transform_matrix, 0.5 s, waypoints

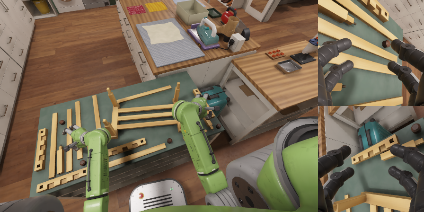R 439 -320 213, 41 -66 -63, -80 7 -60, 54, tips 18 -35 147, 18 35 146, -18 35 147, -18 -35 146. L 444 383 107, 37 76 -54, 66 19 72, 54, tips 19 35 146, 18 -35 146, -18 -35 146, -18 35 146. Base. Camera 100 -13 806, 54 -10 -84, -19 -98 0
right matrix: -0.438 -0.800 0.410 0.439 -0.745 0.069 -0.663 -0.320 0.502 -0.596 -0.627 0.213; gripper: 0.054; thumb: 0.018 -0.035 0.147; index: 0.018 0.035 0.146; middle: -0.018 0.035 0.147; ring: -0.018 -0.035 0.146
left matrix: -0.651 0.662 0.371 0.444 0.626 0.192 0.756 0.383 0.429 0.724 -0.540 0.107; gripper: 0.054; thumb: 0.019 0.035 0.146; index: 0.018 -0.035 0.146; middle: -0.018 -0.035 0.146; ring: -0.018 0.035 0.146
base: 0.000 0.000 0.000

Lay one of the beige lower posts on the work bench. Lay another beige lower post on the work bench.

right matrix: -0.102 -0.729 0.676 0.363 -0.640 -0.473 -0.606 -0.273 0.762 -0.495 -0.418 0.220; index: 0.018 0.035 0.147
left matrix: -0.303 0.696 0.650 0.403 0.613 -0.380 0.693 0.282 0.730 0.609 -0.311 0.112; ring: -0.018 0.034 0.147
